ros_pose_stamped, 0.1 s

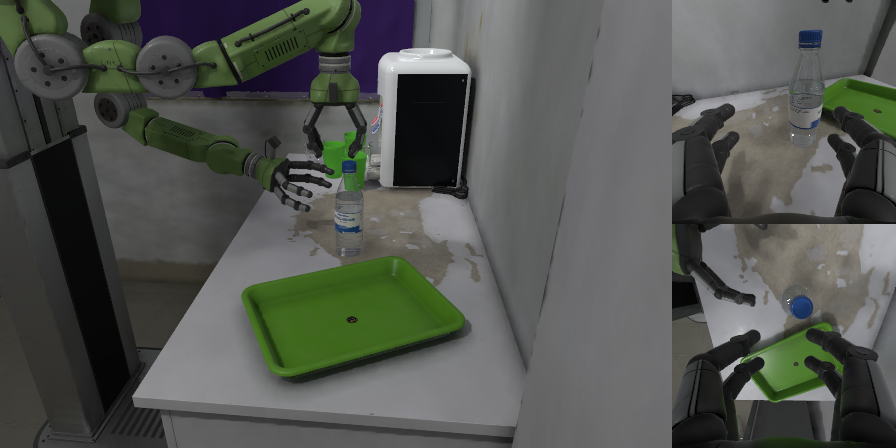R 563 -17 259, 0 0 -100, 100 4 0, 50, tips 18 -33 146, 18 33 147, -18 33 147, -18 -33 147. L 507 87 129, 94 -24 -23, -26 -96 -7, 110, tips 18 63 147, 18 -63 146, -18 -63 146, -18 63 146. Camera 670 -964 551, -10 89 -43, 99 11 -1
right_pose: {position: {x: 0.5632, y: -0.0172, z: 0.2593}, orientation: {x: 0.694, y: 0.720, z: -0.001, w: 0.001}}
right_gripper: {position: 0.0501}
right_thumb: {thumb_x: 0.0184, thumb_y: -0.0335, thumb_z: 0.1464}
right_index: {index_x: 0.0184, index_y: 0.0326, index_z: 0.1469}
right_middle: {middle_x: -0.0184, middle_y: 0.0326, middle_z: 0.1469}
right_ring: {ring_x: -0.0184, ring_y: -0.0326, ring_z: 0.1469}
left_pose: {position: {x: 0.5070, y: 0.0875, z: 0.1287}, orientation: {x: 0.773, y: -0.127, z: 0.619, w: 0.055}}
left_gripper: {position: 0.1100}
left_thumb: {thumb_x: 0.0184, thumb_y: 0.0629, thumb_z: 0.1465}
left_index: {index_x: 0.0184, index_y: -0.0631, index_z: 0.1464}
left_middle: {middle_x: -0.0184, middle_y: -0.0631, middle_z: 0.1464}
left_ring: {ring_x: -0.0184, ring_y: 0.0631, ring_z: 0.1464}

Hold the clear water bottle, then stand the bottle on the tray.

right_pose: {position: {x: 0.5666, y: -0.0115, z: 0.2596}, orientation: {x: 0.709, y: 0.705, z: -0.002, w: 0.001}}
right_gripper: {position: 0.0503}
right_thumb: {thumb_x: 0.0184, thumb_y: -0.0332, thumb_z: 0.1463}
right_index: {index_x: 0.0184, index_y: 0.0329, index_z: 0.1469}
right_middle: {middle_x: -0.0184, middle_y: 0.0329, middle_z: 0.1469}
right_ring: {ring_x: -0.0184, ring_y: -0.0329, ring_z: 0.1469}
left_pose: {position: {x: 0.5101, y: 0.0835, z: 0.1255}, orientation: {x: 0.763, y: -0.140, z: 0.627, w: 0.079}}
left_gripper: {position: 0.1101}
left_thumb: {thumb_x: 0.0184, thumb_y: 0.0630, thumb_z: 0.1461}
left_index: {index_x: 0.0184, index_y: -0.0634, index_z: 0.1464}
left_middle: {middle_x: -0.0184, middle_y: -0.0634, middle_z: 0.1464}
left_ring: {ring_x: -0.0184, ring_y: 0.0634, ring_z: 0.1464}
